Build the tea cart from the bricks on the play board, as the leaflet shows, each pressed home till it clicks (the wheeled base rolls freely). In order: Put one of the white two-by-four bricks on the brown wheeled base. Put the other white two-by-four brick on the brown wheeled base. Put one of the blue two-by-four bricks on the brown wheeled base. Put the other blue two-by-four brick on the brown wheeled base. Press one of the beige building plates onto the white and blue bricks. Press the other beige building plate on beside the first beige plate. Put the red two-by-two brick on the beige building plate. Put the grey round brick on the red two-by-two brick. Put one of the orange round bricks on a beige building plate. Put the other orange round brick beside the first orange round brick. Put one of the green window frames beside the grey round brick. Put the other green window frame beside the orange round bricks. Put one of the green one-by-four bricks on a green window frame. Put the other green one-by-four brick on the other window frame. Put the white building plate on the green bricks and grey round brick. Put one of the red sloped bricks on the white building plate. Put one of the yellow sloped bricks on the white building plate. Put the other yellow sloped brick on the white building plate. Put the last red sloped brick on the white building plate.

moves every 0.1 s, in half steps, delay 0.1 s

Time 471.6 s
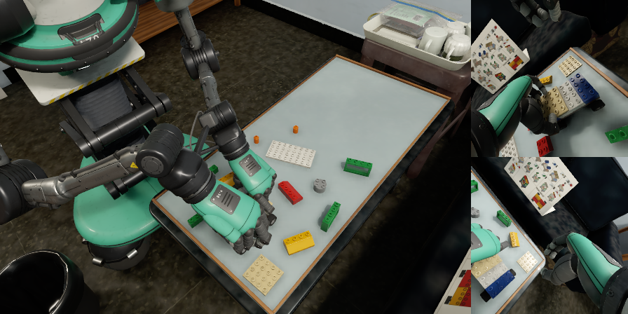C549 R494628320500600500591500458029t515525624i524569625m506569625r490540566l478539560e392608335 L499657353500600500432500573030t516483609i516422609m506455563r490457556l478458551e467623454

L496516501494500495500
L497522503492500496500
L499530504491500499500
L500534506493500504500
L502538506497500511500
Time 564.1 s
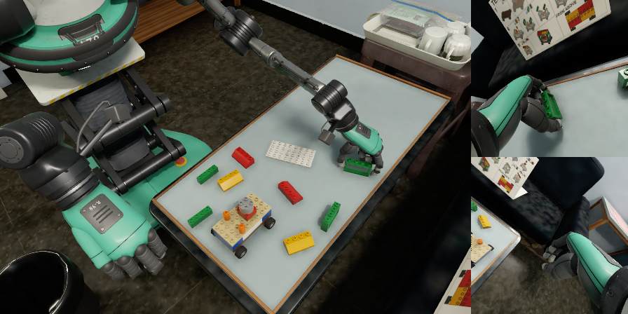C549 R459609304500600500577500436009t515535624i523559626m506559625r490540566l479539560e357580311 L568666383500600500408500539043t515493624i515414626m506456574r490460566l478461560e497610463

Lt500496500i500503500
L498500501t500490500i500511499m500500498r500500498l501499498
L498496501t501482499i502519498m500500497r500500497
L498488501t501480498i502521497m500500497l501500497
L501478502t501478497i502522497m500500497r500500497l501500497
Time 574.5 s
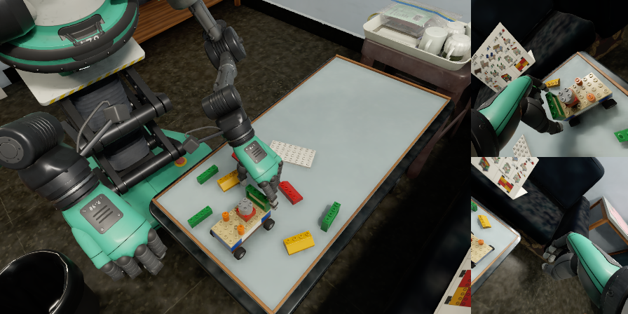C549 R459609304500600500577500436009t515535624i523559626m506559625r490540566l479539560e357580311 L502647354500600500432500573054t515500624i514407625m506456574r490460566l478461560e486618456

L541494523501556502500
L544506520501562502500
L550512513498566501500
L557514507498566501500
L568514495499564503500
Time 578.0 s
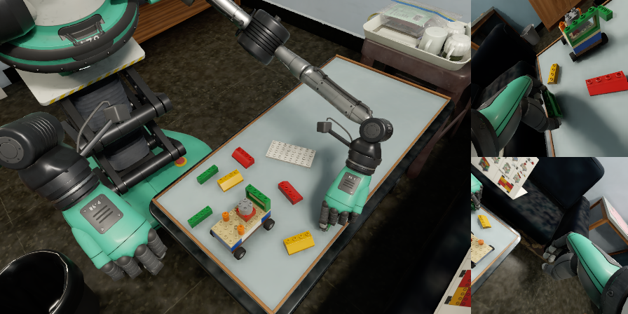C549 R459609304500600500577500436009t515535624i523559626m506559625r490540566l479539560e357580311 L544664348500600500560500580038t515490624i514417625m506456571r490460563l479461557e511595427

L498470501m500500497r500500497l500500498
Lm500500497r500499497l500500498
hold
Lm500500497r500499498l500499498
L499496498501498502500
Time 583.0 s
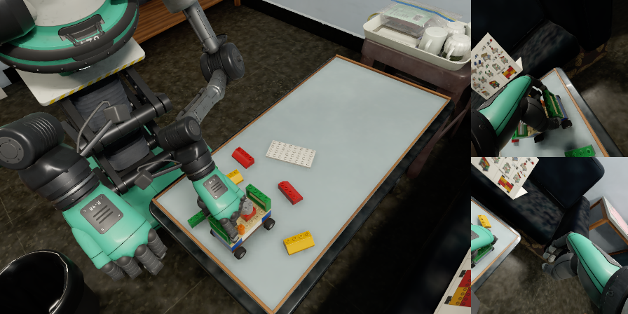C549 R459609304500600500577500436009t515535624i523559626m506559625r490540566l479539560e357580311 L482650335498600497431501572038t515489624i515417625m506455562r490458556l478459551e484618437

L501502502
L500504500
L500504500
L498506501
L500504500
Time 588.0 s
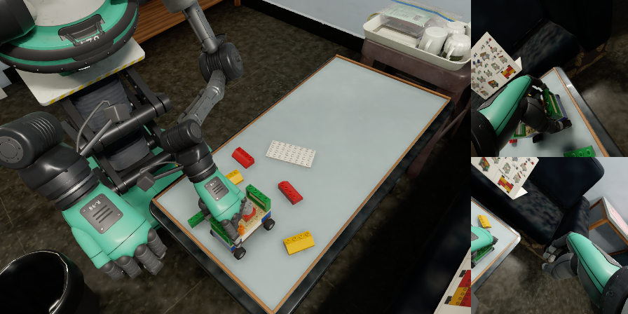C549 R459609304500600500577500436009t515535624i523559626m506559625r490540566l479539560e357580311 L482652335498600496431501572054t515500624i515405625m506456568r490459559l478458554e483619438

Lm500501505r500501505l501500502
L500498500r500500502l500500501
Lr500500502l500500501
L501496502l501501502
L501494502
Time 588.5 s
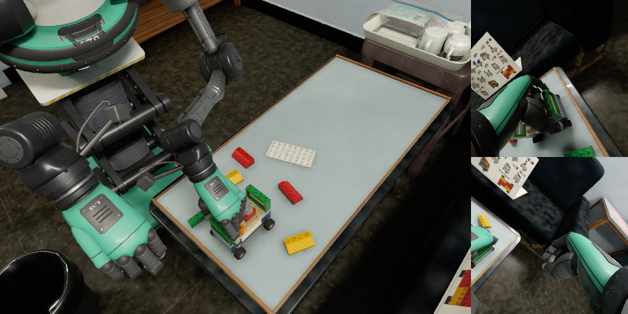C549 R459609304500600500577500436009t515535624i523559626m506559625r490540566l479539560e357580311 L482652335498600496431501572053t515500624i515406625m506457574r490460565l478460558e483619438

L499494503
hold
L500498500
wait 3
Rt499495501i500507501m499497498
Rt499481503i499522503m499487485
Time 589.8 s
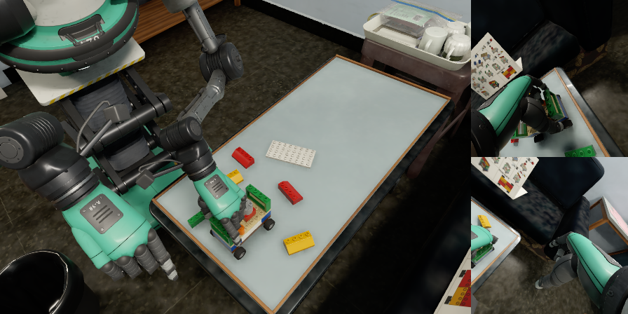C549 R459609304500600500577500436063t515494625i517602625m506542580r490540566l479539560e357580311 L482651335498600496431501572053t515500624i515406625m506457574r490460566l479461560e483619438

Rt501498499m500500498
Rt501502501i500497501m500501498 L500496500
Rt500506501i499495501 L501478502500502500500
R499502504500498500500t500507501 L509460508500506500500
R502510520500490500500t500508502i500497501 L532454530502520499500
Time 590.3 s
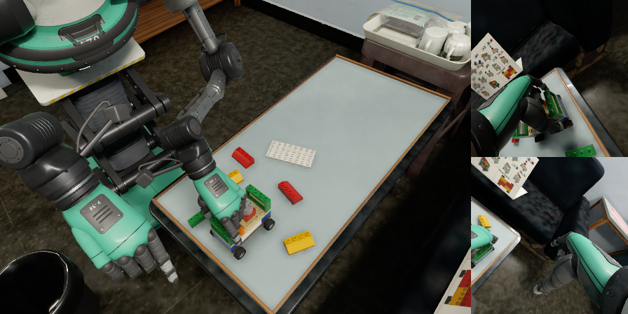C549 R459609304500600500577500436067t515490624i515601625m506544574r490540566l479539560e357580311 L482649336498600496431501572053t515500624i515406625m506457574r490460566l479461560e483618438

R504522541500480500500t500515502i500491501m500500497r500500498l500500498 L557456553502536499500
R509534567500470500500t500504500i500502499m501500500r501500500l500499500 L579466571502550499500e582456594
R508544586500460500500i500502499m500500501l500500501 L591476580502556499500e588436611
R509550602500452500500i500503498r500500501l500500501 L589484589500558500500
R510554610502448499500t500505500i500494500m499500500 L581488598500558500500
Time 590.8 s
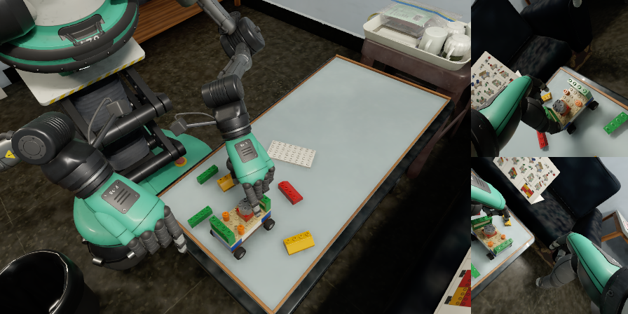C549 R461616317500600500589500454053t515502625i515595626m506544574r490540566l479539559e356583313 L498639350498600499460500592053t515500624i515406625m506457574r490460566l479461560e500609456

R512556610502446499500t501520500i501480501m500500497r500500497l501500497 L573488605500556500500
R512556610500446500500t500501500i500499500m501500500r500501500l501500500 L566490609500552500500
R509558608500446500500t500493499i500506499m500500501r500500501 L560490611500550500500
R509558606502446499500 L554490611502548499500
R511552599502450499500e535524510 L544490599500540500500
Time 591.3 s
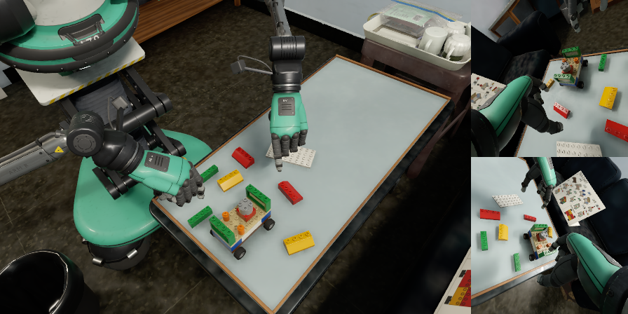C549 R464631347500600499600500503046t515506625i515589626m506544574r490540565l479539559e360591316 L517636378499600500510501600053t515500624i515406625m506457574r490460566l479461560e513579485

R512544591502456499500 L532490582500534500500
R511542589500456500500e523514505 L530490568500528500500e514370491
R511548595500450500500e552526517 L528492556502522499500
R513548594500452500500e559530521 L522494541500514500500
R514548584502458499500 L509502520501508502500
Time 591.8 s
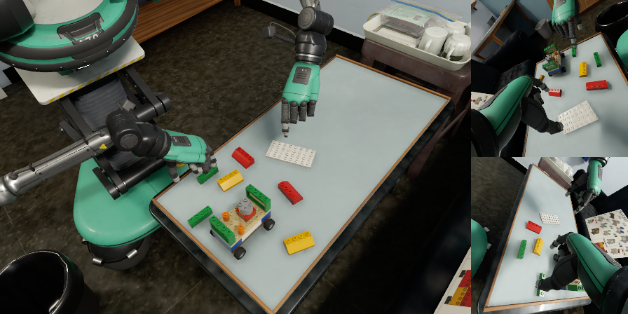C549 R467645372500600499588500547054t515500624i515594625m506544574r490540566l479539560e372597320 L526633399501600499539500592053t515500624i515406625m506457574r490460566l479461560e516543489

R512536559502468499500
R505530536500480500500 L499500503
R502518518
R500508506502498499500
hold
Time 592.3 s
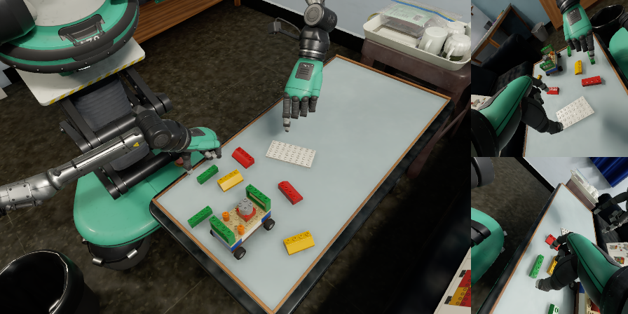C549 R469655387500600499574501568054t515500624i515594625m506544574r490540566l479539560e382602325 L527634402500600500543501590053t515500624i515406625m506457574r490460566l479461560e516542489

R499498498500500500500
hold
hold
R499524496
R498548494
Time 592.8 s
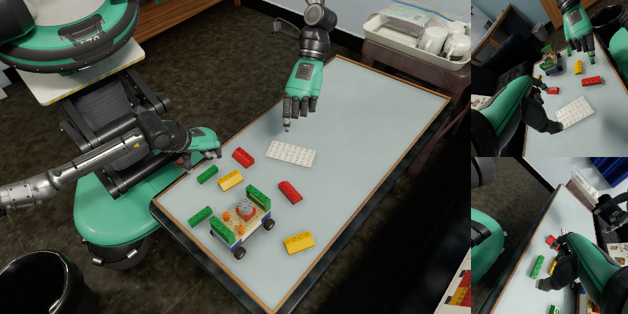C549 R469655387500600500573500568054t515500624i515594625m506544574r490540566l479539560e382602325 L527634402500600500543500591053t515500624i515406625m506457574r490460566l479461560e516542489

R497556497
R498546501
R499532503
R499520503t500504500i500497500
R498510501t500506500i500495500
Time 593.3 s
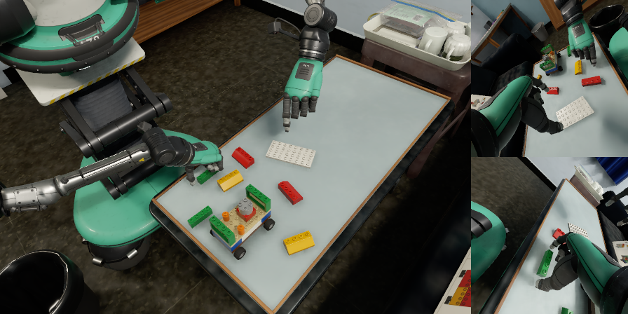C549 R469667386499600500573500568054t515500624i515594625m506544574r490540566l479539560e380605327 L527634402500600500542500591053t515500624i515406625m506457574r490460566l479461560e516542489

R500504500t500506500i500493500
R502500499t500506500
Rt500506500i500493500
R502498499t500505500
Rt500505500i500495500
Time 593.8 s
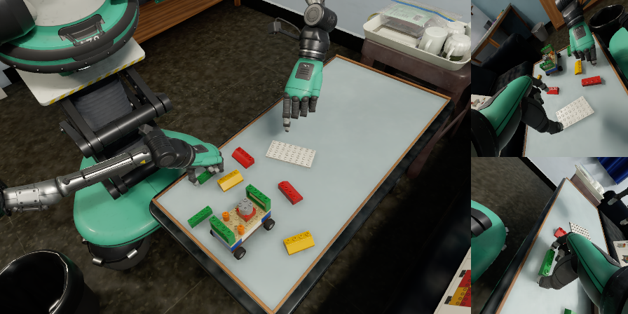C549 R469668387500600500573500568042t515508624i515586625m506544574r490540566l479539560e381605328 L527634402500600500542500591053t515500624i515406625m506457574r490460566l479461560e516542489

Rt500507500i500494500m500500499r500500499l500500499
R500496500t500515499i501486499m501500497r500500497l500500498
R500488500t501521498i502479498l500500497
R500478500m500500497r500500497
R499466498t502522497i502479497m500500497r500500497l501501497
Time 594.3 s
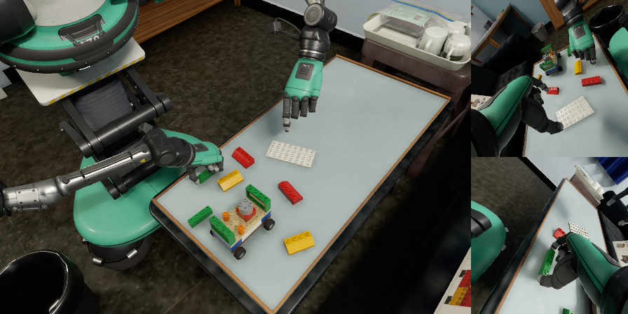C549 R469666387500600500573500568038t515510624i515583625m507544572r490540564l479539557e381605328 L527634402500600500542500591053t515500624i515406625m506457574r490460566l479461560e516542489

R497458499m500500497r500500497
R497472499m500500497r500500497l501501498
R500490500m500500497r500500497l500500498
hold
Rm500500497r500501497l500500498
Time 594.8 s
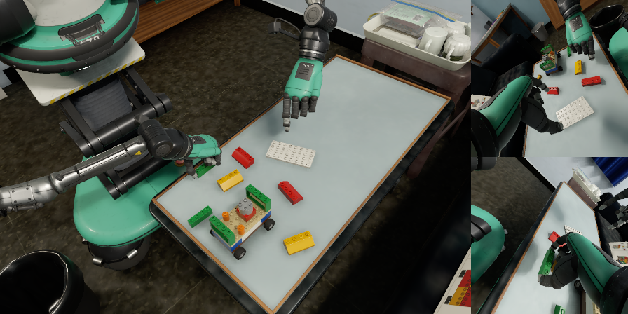C549 R469660386500600500573500568038t516511624i515583625m506544567r490540559l479540554e380603326 L527634402500600500542500591053t515500624i515406625m506457574r490460566l479461560e516542489

R500496500
R501484496500508500500
R501470489500520500500m500501498r499501499l500501499
R503466478500536500500
R506466467500548500500e475504502
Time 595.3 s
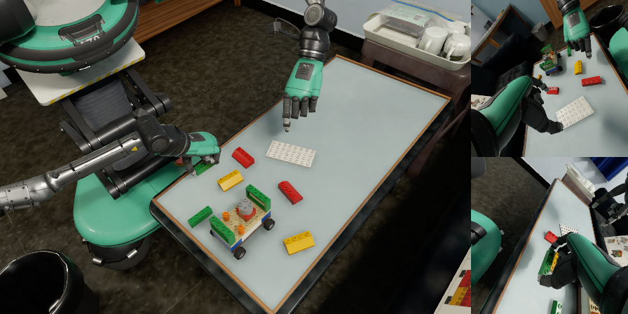C549 R469656385500600500580500560038t516511624i515583625m506544564r490541557l479541552e379603326 L527634402500600500543500591053t515500624i515406625m506457574r490460566l479461560e516542489

R512464458500558500500r500502499l500501499e479508507
R519462454498566501500e488516514
R527464452498568501500
R535462453497568499500
R548464453497568499500
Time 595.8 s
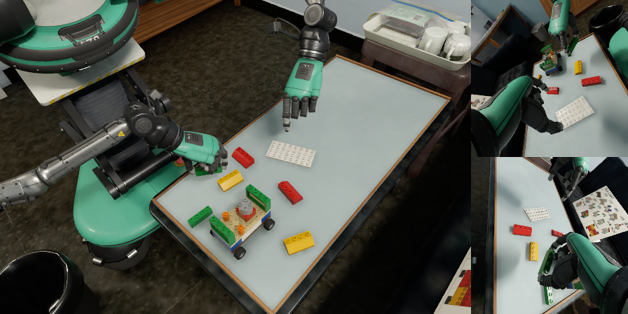C549 R474646373500600500600500507039t516511624i515583625m506545563r490543556l478542551e375606329 L527634402500600500542500591053t515500624i515406625m506457574r490460566l479461560e516542489

R563468453498566501500
R577468451500566500500e585508536
R585468450498566501500e596498537
R580474456498560501500e594490539
R568486464498552501500e579488538
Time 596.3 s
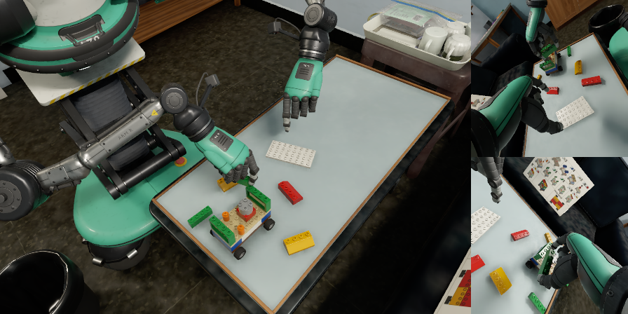C549 R493637359500600501585500447039t516511624i515583625m506545563r490543556l478542551e393610338 L527634402500600500542500591053t515500624i515406625m506457574r490460566l479461560e516542489

R548504474498538501500e553490529
R531520484498524501500
R515522493497512499500
R504516501
hold
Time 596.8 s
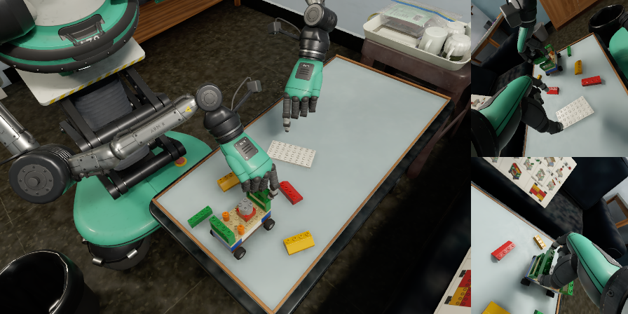C549 R502640354500600500568500427039t516511624i515583625m506545563r490543556l478542551e405608345 L527634402500600500543500591053t515500624i515406625m506457574r490460566l479461560e516542489

hold
hold
R499506503
R497510503
R497510503
R497506503
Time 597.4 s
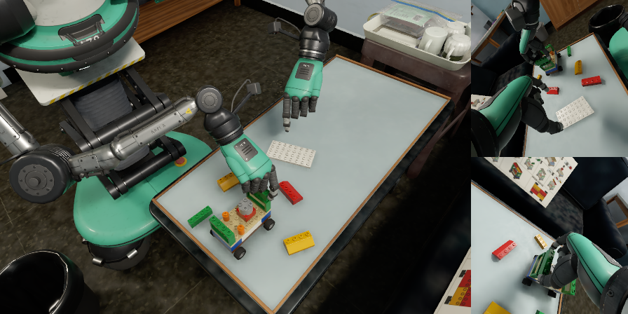C549 R502642355500600499569500427039t516511624i515583625m506545563r490543556l478542551e405609345 L527634402500600500542500591053t515500624i515406625m506457574r490460566l479461560e516542489

R498506501
R498506501
R500502500
R502502499
R503502497
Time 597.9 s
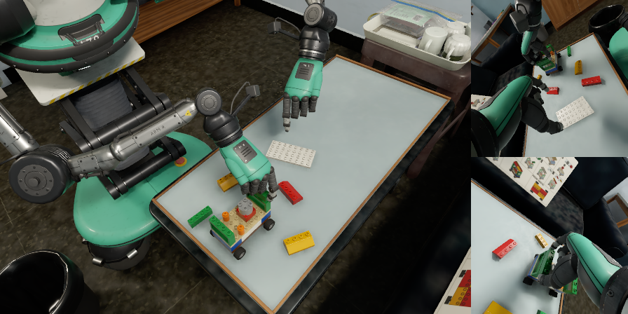C549 R502643355500600499569500427038t516511624i515584625m506545563r490543556l478542551e404609346 L527634402500600500543500591053t515500624i515406625m506457574r490460566l479461560e516542489

R503502497
hold
R498502501
hold
R499502503
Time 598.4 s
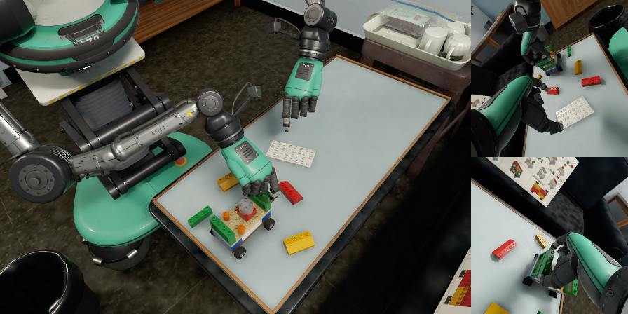C549 R502643354500600500569500427039t516511624i516583625m506545563r490543556l478542551e405609346 L527634402500600500542500591053t515500624i515406625m506457574r490460566l479461560e516542489

R499502503
hold
Rt501525496i502474496
R498506501499498498500t502531494i503468494
R497508503496498495500t502532494i503467494
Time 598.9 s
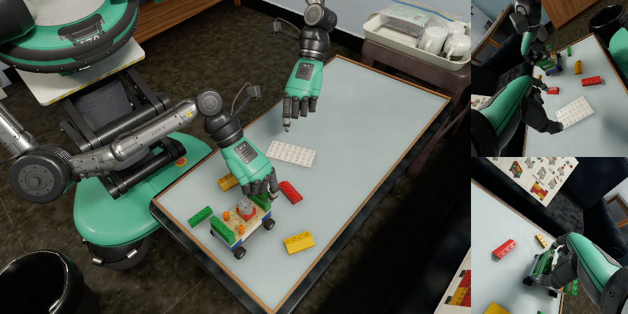C549 R502643355500600499569499427038t515511624i515584625m506545563r490543556l478542551e405609346 L527634402500600500542500591053t515500624i515406625m506457574r490460566l479461560e516542489

R497508503491500492500i503467493
R497510503491500492500
R498508501500500500500
R499508498509500510500
R501508497512500513500
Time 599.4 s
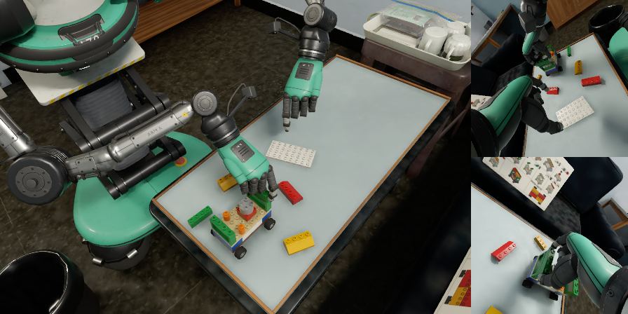C549 R502644355505600496569494428038t515512624i516584625m506545563r490543556l478542551e403610346 L527634402500600500542500591053t515500624i515406625m506457574r490460566l479461560e516542489

R501508497512500513500
R501506497509500510500
hold
R496506501497500499500
R495506504492500494500i502469494
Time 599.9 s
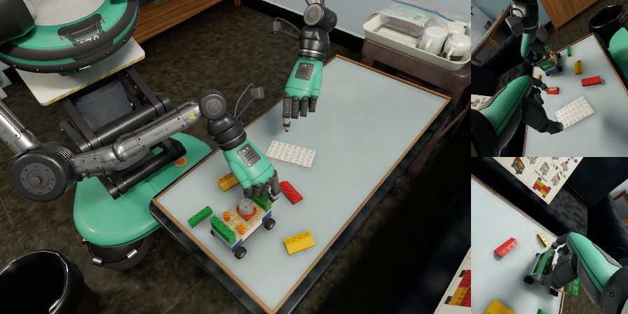C549 R503644355497600504569505428038t515511624i516583625m506545563r490543556l478542551e406609346 L527634402500600500542500591053t515500624i515406625m506457574r490460566l479461560e516542489

R495506504491500492500t503530494i502470494
R495508504491500492500
R498508501497500499500t503529495i503471495
R499506498504500505500
R501506497506500506500t503530494i503469494
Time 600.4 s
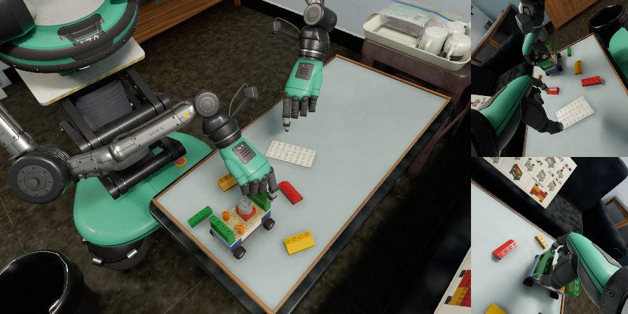C549 R502644355502600498569497428038t515511624i515583625m506545563r490543556l478542551e403610346 L527634402500600500543500591053t515500624i515406625m506457574r490460566l479461560e516542489

R500506500506500505500t503531494i503468494
R498506501501500502500
R498506501497500499500
hold
hold
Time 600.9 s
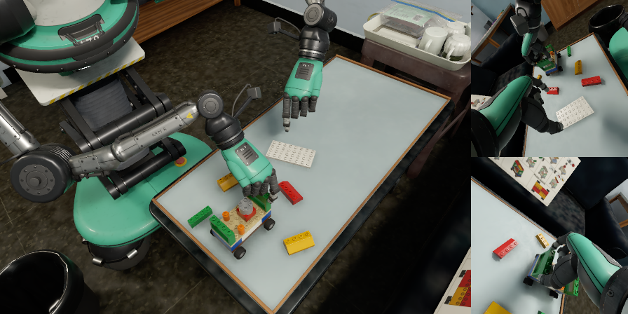C549 R502644355500600500569500428038t515511624i515583625m506545563r490543556l478542551e404609346 L527634402500600500542500591053t515500624i515406625m506457574r490460566l479461560e516542489

hold
R498500501
R498502501t502524497i503476497
Rt501508500i501492500
Rt500499500i500501500
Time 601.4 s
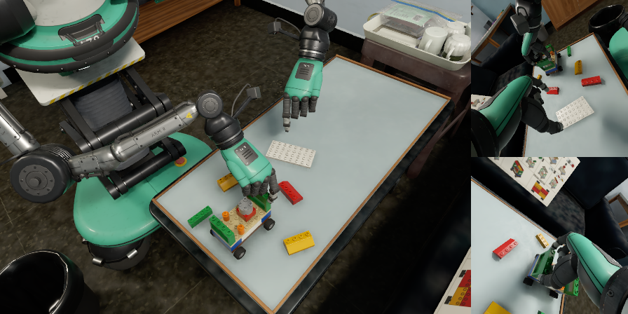C549 R502644355500600500569500428038t515511624i515584625m506545563r490543556l478542551e404610346 L527634402500600500542500591053t515500624i515406625m506457574r490460566l479461560e516542489

hold
Rt500498500i500501500
Rt500498500i500501500
Rt500493500i500505500m500500502r500499501l500499501
Rt500490500i500510500m500499505r500499502
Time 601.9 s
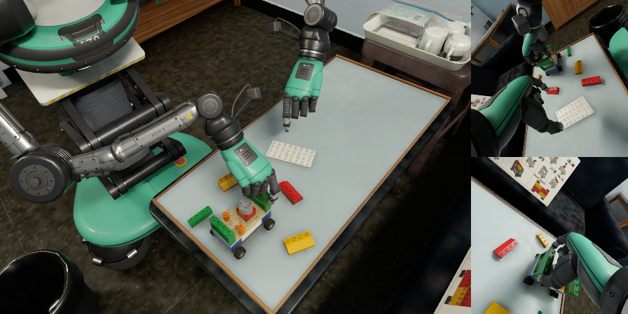C549 R502645355500600500569500428042t516509624i515587625m506545563r490543556l478542551e404610346 L527634402500600500542500591053t515500624i515406625m506457574r490460566l479461560e516542489

Rt499492500i500508500m500500506r500498506l501498505
Rt499496500i500502500m500500506r500499504l501499503
Rm500500506l501499506
R500498500t500501500m500499505r500498503
R500496500r500498503l500499504
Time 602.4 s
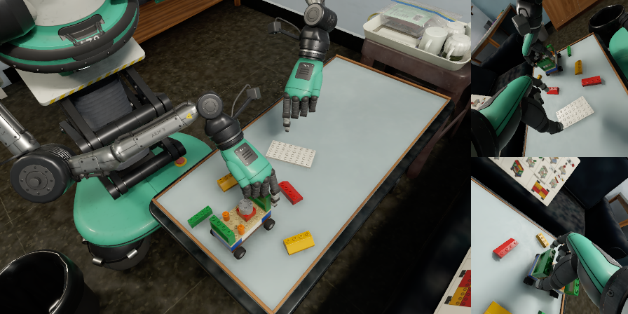C549 R502645355500600500569500428055t514499624i515594625m506544571r490541561l479540555e404610346 L527634402500600500543500591053t515500624i515406625m506457574r490460566l479461560e516542489

Rr500499503l500500502
R500496500r500500502
R500494500
R498488501r500501501
R498474501r500501501
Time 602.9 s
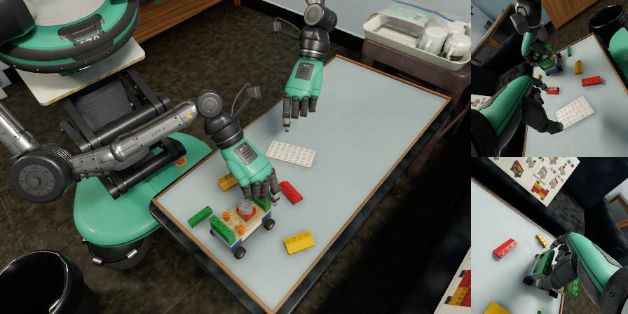C549 R502644355500600500569500428053t515501624i515594625m506543574r490539565l479539559e404609346 L527634402500600500542500591053t515500624i515406625m506457574r490460566l479461560e516542489

R493462498500494500500
R479460498500476500500
R464468499500458500500
R454482500500446500500
R449496499500438500500e431492446
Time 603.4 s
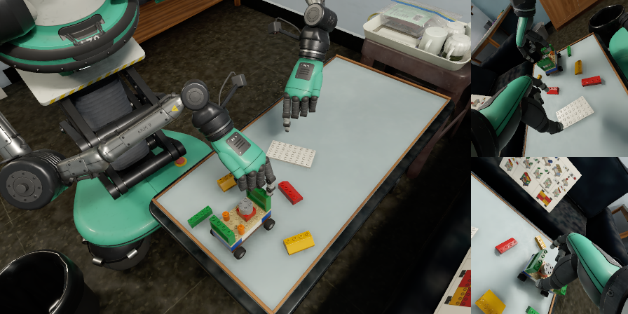C549 R498635354500600500580500440053t515501624i515594625m506543574r490540566l479539559e400609341 L527634402500600500543500591053t515500624i515406625m506457574r490460566l479461560e516542489

R448506500501436502500e426486446
R446510500501436502500e428482452
R446512500502436499500e430478457
R446514500502436499500
R445512499503436501500
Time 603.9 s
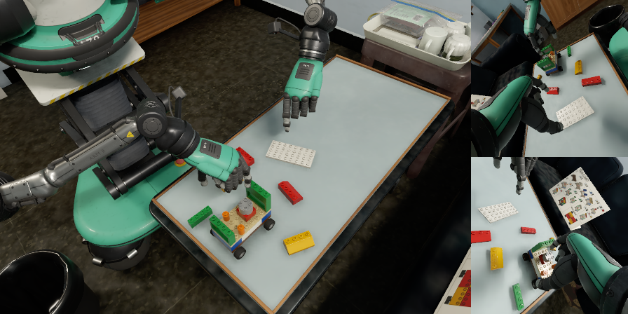C549 R484636354500600499600500495053t515501624i515594625m506543574r490540566l479539559e381605328 L527634402500600500542500591053t515500624i515406625m506457574r490460566l479461560e516542489

R447514498503436501500
R449524499502436499500
R450540501500440500500
R458558499501452502500
R472568498503468501500
